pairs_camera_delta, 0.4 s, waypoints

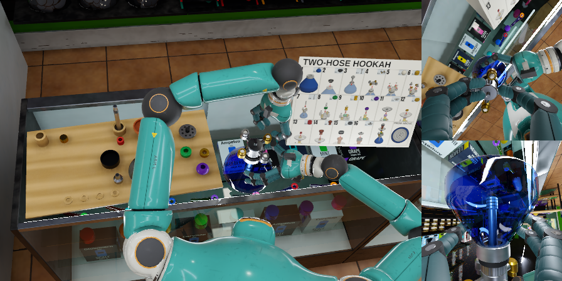R 131 62 1282, -89 -5 45, -31 80 -51, 91, tips 0 -52 146, 12 63 147, -12 49 147. L 161 -28 1186, -6 53 84, 66 66 -36, 19, tips 0 19 133, 12 -18 134, -12 -18 134. Base. Camera 1190, 7 -53 -84

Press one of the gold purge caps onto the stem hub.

R: position x=-1 y=+5 z=+7 rotation rx=-0.5 ry=+0.3 rz=-0.6 grip=-15 thumb thumb_x=+0 thumb_y=+18 thumb_z=-1 index index_x=+0 index_y=-13 index_z=+2 middle middle_x=+0 middle_y=-15 middle_z=+0 | L: position x=+0 y=+0 z=+1 rotation rx=-0.1 ry=+0.0 rz=+0.0 grip=+107 thumb thumb_x=+0 thumb_y=+56 thumb_z=+12 index index_x=+0 index_y=-55 index_z=+13 middle middle_x=+0 middle_y=-55 middle_z=+13 | base forward=+0 left=+0 turn_left=+0.0
